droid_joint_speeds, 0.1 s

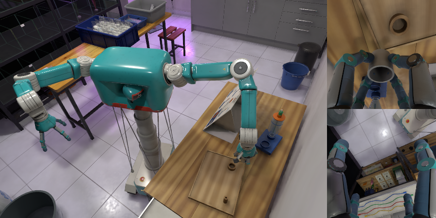R joints 95 50 -65 85 -78 104 147, 494 -189 354, 0 0 -100, 0 100 0, 126, tips 0 -73 123, 72 0 123, 0 72 123, -72 0 123. L joints 67 108 -106 95 -79 60 -77, 251 659 100, -17 9 -98, 27 -95 -13, 34, tips 0 23 123, 25 0 122, 0 -24 122, -22 0 122. Torso joints 510. Base. Camera 930 525 1083, -66 -26 -70, -27 96 -10

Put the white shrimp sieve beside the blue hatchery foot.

[0.00, 0.00, 0.00, 0.00, 0.00, 0.00, 0.00, 0.00, 0.000, 0.000, 0.000, 0.000, 0.000, 0.000, 0.000, 0.000, 0.000, 0.000, 0.000, 0.000, -0.22, 0.34, -0.11, -0.12, 0.23, -0.22, -0.63, 0.85, 0.000, 0.000, 0.000, 0.000, 0.000, 0.000, 0.000, 0.000, 0.000, 0.000, 0.000, 0.000, 0.000, 0.000, 0.000, 0.00]
